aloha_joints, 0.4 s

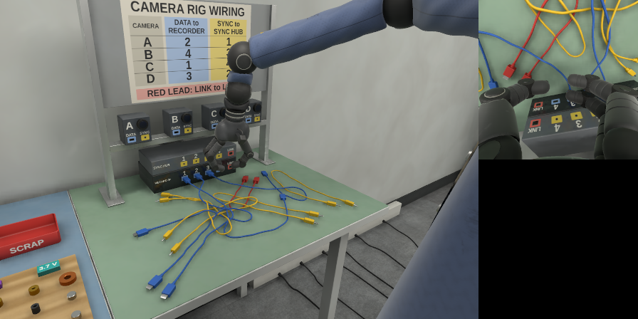R joints 99 29 -115 89 -62 1 73, 892 -144 873, 16 5 -99, 21 97 8, 28, tips 0 -26 158, 15 24 160, -15 25 160. Torso joints 705. Base. Camera 63 336 1296, 78 -50 -38, -53 -85 2
[1.726, 0.498, -2.009, 1.548, -1.085, 0.021, 1.275, 0.18, 0.000, -0.026, 0.158, 0.015, 0.024, 0.160, -0.015, 0.025, 0.160, 0.705, 0.000, 0.000, 0.000]

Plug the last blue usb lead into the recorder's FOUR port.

[1.732, 0.577, -1.998, 1.581, -1.194, -0.025, 1.650, 0.18, 0.000, -0.026, 0.158, 0.015, 0.024, 0.160, -0.015, 0.025, 0.160, 0.705, 0.000, 0.000, 0.000]
